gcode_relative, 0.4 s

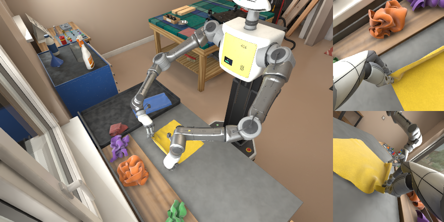R 710 -118 40, 19 35 -92, -4 94 35, 0, tips 18 46 134, 27 52 135, 7 51 135, -11 51 131. L 711 129 42, -46 -14 -88, -88 -1 47, 0, tips 17 -41 136, 25 -54 135, 6 -51 136, -11 -51 132. Base. Camera 1025 611 1061, -37 -59 -72, -81 58 -7

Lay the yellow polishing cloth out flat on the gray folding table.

T1 G91 G1 X0.3 Y0.0 Z-0.3
T2 G91 G1 X0.2 Y0.0 Z-0.3
M100 (base) 34.0 0.1 0.0
